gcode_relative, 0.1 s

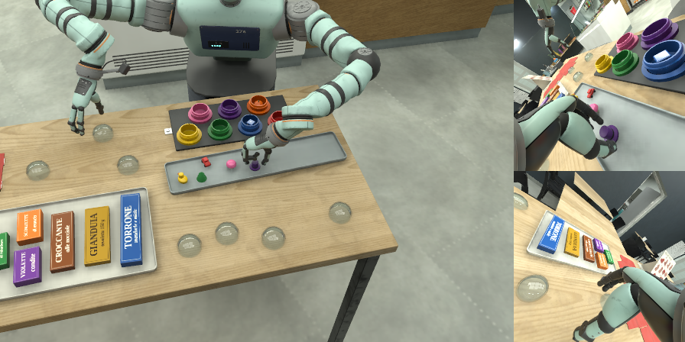R 595 -340 931, 0 0 -100, 90 -43 0, 71, tips 13 -3 105, 18 81 106, 4 81 105. L 624 89 827, 0 0 -100, 0 100 0, 20, tips 13 -17 105, 13 -62 105, 6 -37 62. Base. Camera 1514 69 1822, -65 2 -76, -1 100 3

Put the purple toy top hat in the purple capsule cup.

T2 G91 G1 X0.1 Y-0.5 Z-0.3 A0.0 B0.0 C0.0 S17.4
T2 M100 (thumb) 0.1 -2.8 0.0
T2 M100 (index) 0.0 3.0 -0.5
